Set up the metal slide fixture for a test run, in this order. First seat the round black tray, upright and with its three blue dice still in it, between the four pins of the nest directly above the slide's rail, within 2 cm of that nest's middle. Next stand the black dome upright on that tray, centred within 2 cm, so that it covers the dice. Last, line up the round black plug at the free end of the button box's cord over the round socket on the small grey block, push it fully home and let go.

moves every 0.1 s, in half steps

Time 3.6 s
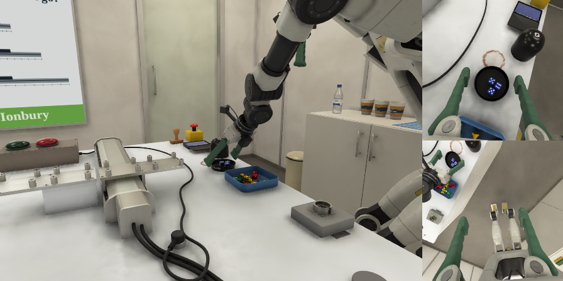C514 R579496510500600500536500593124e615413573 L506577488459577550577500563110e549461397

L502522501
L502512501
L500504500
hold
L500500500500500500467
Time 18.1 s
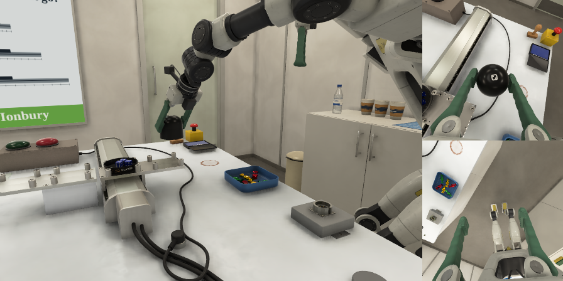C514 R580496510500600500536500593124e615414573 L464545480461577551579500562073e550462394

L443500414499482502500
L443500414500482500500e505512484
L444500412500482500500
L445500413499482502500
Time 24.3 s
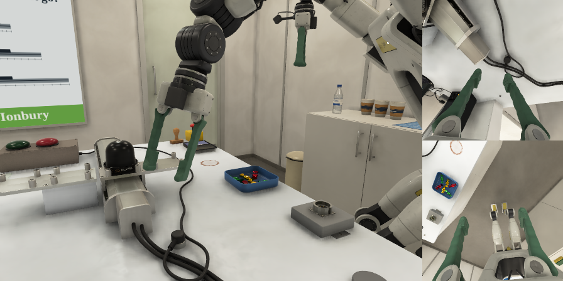C514 R580496510500600500536500593124e615414573 L476550377472593477589516456056e561438383

L519546472475528496500
L515546474474528498500
L513544477477524497500
L511536483483518499500
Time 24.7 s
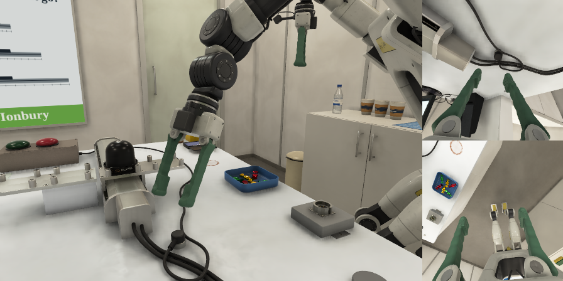C514 R580496510500600500536500593124e615414573 L480560371468588466578503438056e558441386

L507522490490512500500
L504510495494506501500
hold
hold
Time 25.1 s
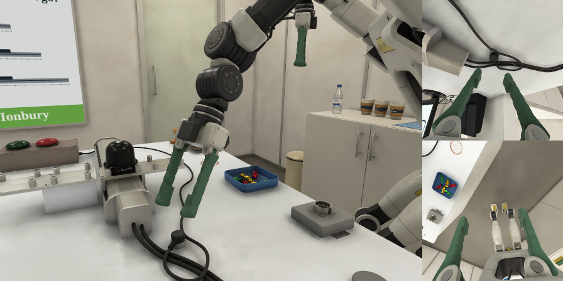C514 R580496510500600500536500593124e615414573 L481563370466586463574500433056e558442386

hold
L500520500500500500492
L498540499
L495554496
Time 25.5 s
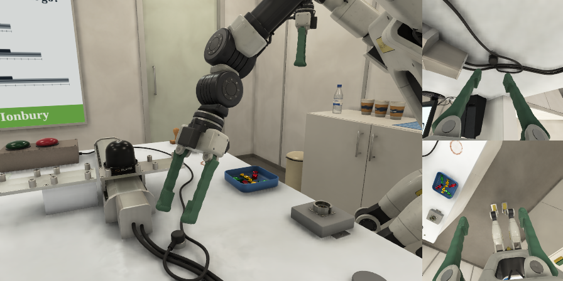C514 R580496510500600500536500593124e615414573 L481567370466586463574500433054e556445387

L494558498
L497548498500498500500
L498530499
L500514500
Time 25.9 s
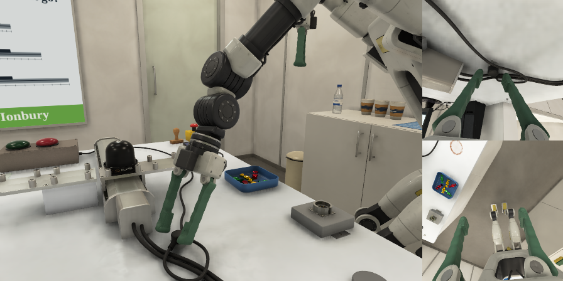C514 R579496510500600500536500593124e615414573 L480577369467586462575500434048e553453389

hold
L500500500
L500500500500500500464
hold
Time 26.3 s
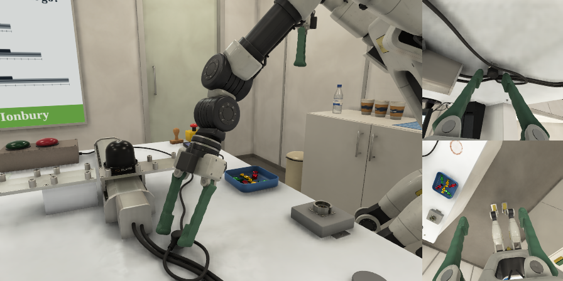C514 R580496510500600500536500593124e615414573 L480578369467586462575500434043e553453390

hold
hold
hold
hold
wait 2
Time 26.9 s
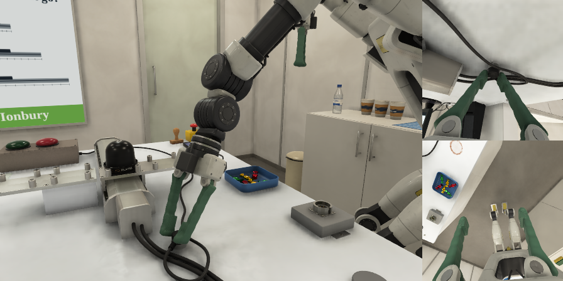C514 R580496510500600500536500593124e615414573 L480578369467586462575500434024e553453390

L496496495
L492494491
L490492490
L493490492
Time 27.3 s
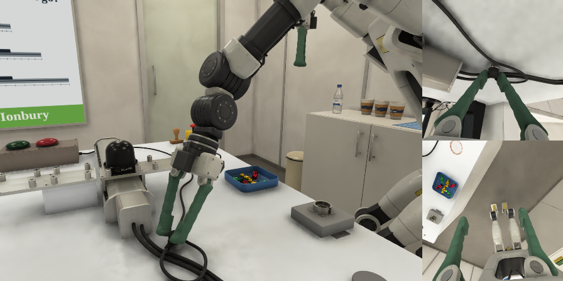C514 R580496510500600500536500593124e615414573 L478577367467586462575500434024e553453389

L496478495
L501466498500502500500
L511448506501504498500
L523436510500508500500
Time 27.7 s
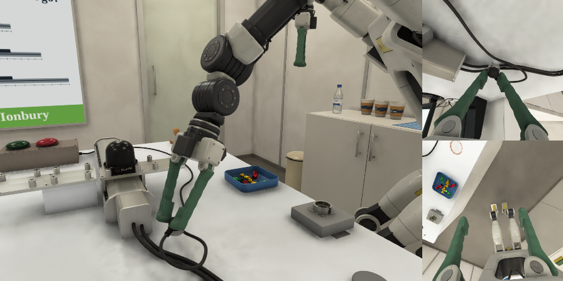C514 R579496510500600500536500593124e615414573 L479567368466587464573500432024e556447387

L533446515500520500500
L539464517500530500500
L539476517500534500500
L539484517500536497500
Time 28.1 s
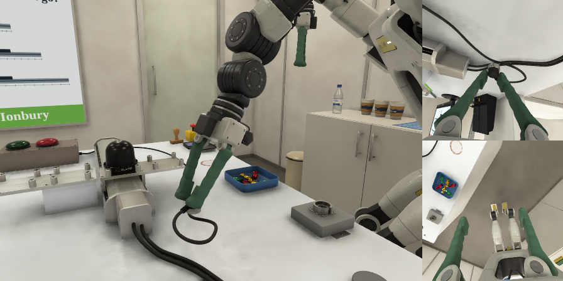C514 R580496510500600500536500593124e615414573 L487560371459586470559500419024e565437377

L538490519501538498500
L538492519500536500500
L541494519500536500500
L541496519500536500500
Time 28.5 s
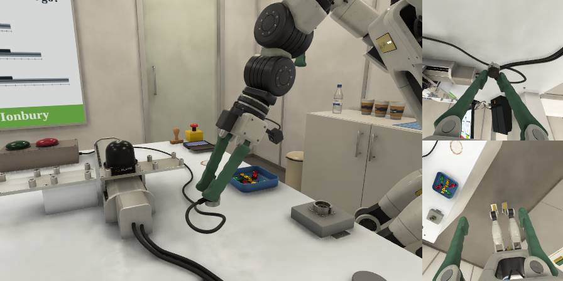C514 R580496510500600500536500593124e615414573 L497558376452586484530500405024e576433366

L540498520501536498500
L540500520501536498500
L543502520501538498500
L543502520500538500500
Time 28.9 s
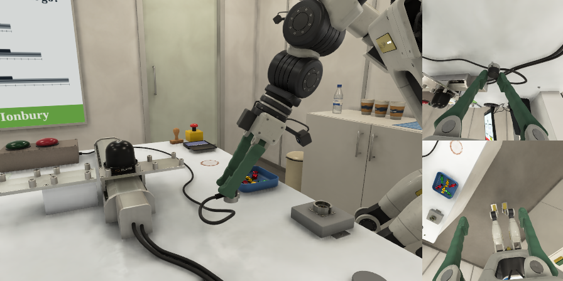C514 R580496510500600500536500593124e615414573 L506558380450587498502499400024e586432358

L541502522502536501500
L541502522502536501500e528488486
L543504520500536500500
L543504520501536498500
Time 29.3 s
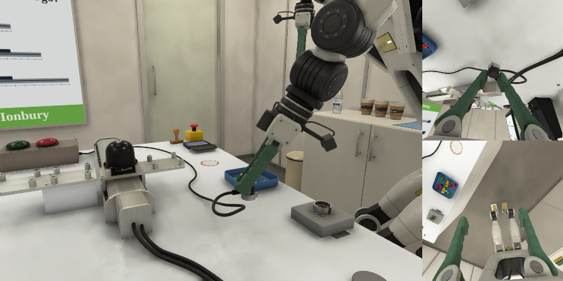C514 R580496510500600500536500593124e615413573 L514559384451586510478499402024e592430355

L543504520501536498500
L543502520500538500500
L544504518500538500500
L543502520501536498500
